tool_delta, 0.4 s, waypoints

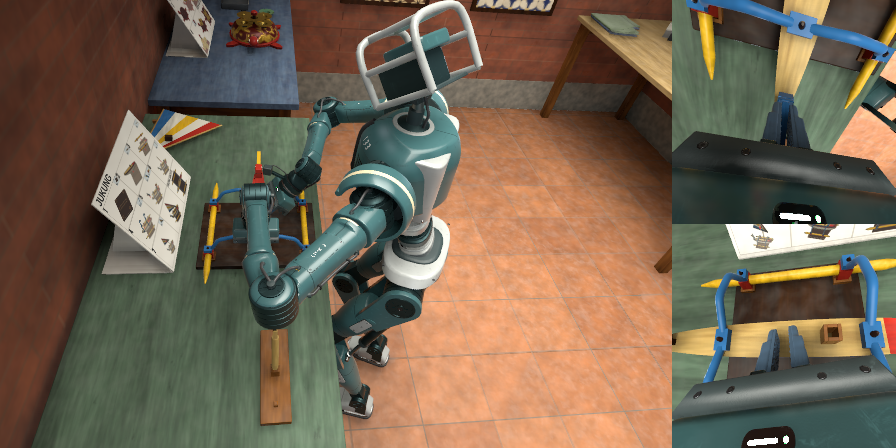R -139 968 992, -66 73 -18, -27 0 96, 15. L -120 932 801, -1 100 0, 100 1 10, 9. Base. Camera 1062, 7 70 71, 100 -9 0

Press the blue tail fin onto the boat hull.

R494500507500498500501 L500499513500500500491
